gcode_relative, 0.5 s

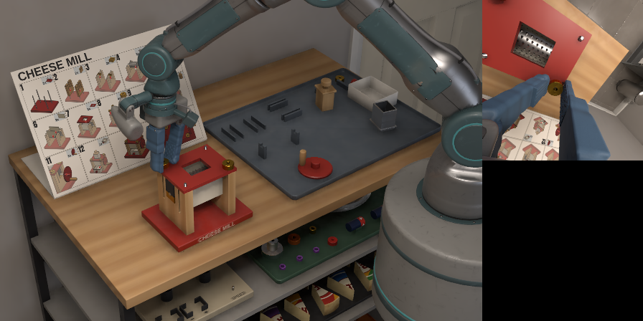R 469 446 153, -3 10 -99, -24 96 10, 24. Base. Camera -759 1073 1165, 67 -46 -59, -56 -83 1

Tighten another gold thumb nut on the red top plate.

G91 G1 X5.8 Y-1.1 Z0.7 A0.2 B0.0 C-30.9 S0.0
